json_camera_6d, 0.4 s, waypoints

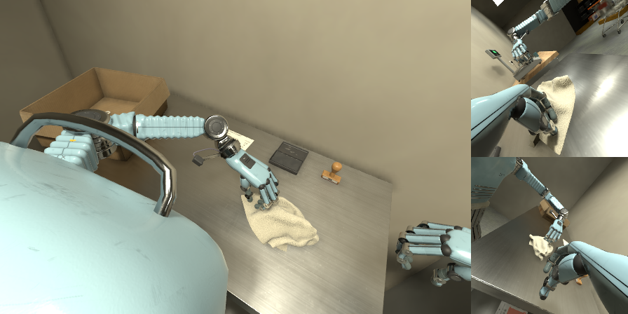R 378 227 449, -9 73 68, -75 -50 44, 36, tips 16 63 127, 25 116 128, 7 116 127, -11 117 123, -28 119 106. L 57 129 664, -7 73 68, -85 -40 35, 12, tips 16 -75 127, 25 -103 127, 6 -104 127, -11 -102 123, -27 -105 107. Camera 1462, 9 -73 -68
{"right": {"position": [0.378, 0.227, 0.449], "rotation": [-0.657, 0.473, -0.587, -0.749, -0.498, 0.437], "gripper": 0.036, "thumb": [0.016, 0.063, 0.127], "index": [0.025, 0.116, 0.128], "middle": [0.007, 0.116, 0.127], "ring": [-0.011, 0.117, 0.123], "little": [-0.028, 0.119, 0.106]}, "left": {"position": [0.057, 0.129, 0.664], "rotation": [-0.527, 0.550, -0.648, -0.847, -0.405, 0.345], "gripper": 0.012, "thumb": [0.016, -0.075, 0.127], "index": [0.025, -0.103, 0.127], "middle": [0.006, -0.104, 0.127], "ring": [-0.011, -0.102, 0.123], "little": [-0.027, -0.105, 0.107]}}

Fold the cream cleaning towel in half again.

{"right": {"position": [0.378, 0.227, 0.449], "rotation": [-0.657, 0.473, -0.587, -0.749, -0.498, 0.437], "gripper": 0.036, "thumb": [0.016, 0.062, 0.127], "index": [0.025, 0.116, 0.128], "middle": [0.007, 0.116, 0.127], "ring": [-0.011, 0.117, 0.123], "little": [-0.028, 0.120, 0.106]}, "left": {"position": [0.059, 0.131, 0.664], "rotation": [-0.527, 0.550, -0.648, -0.847, -0.404, 0.345], "gripper": 0.001, "thumb": [0.016, -0.077, 0.127], "index": [0.025, -0.095, 0.127], "middle": [0.006, -0.095, 0.127], "ring": [-0.011, -0.094, 0.123], "little": [-0.027, -0.097, 0.107]}}
